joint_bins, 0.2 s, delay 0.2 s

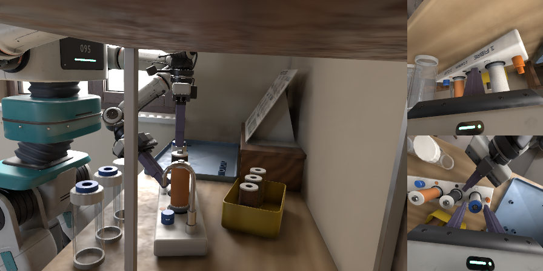R joints 105 7 -103 87 106 -80 57, 437 24 174, 0 0 -100, -34 94 0, 52. L joints 89 1 -131 122 -164 84 -51, 416 -32 57, 76 -24 -61, 30 95 -1, 0. Torso joints 380. Base. Camera 707 -806 381, -23 95 -21, 97 24 5

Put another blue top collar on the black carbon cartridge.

132 136 131 135 130 124 128 104 128 128 128 128 128 128 128 0 128 128 128 128
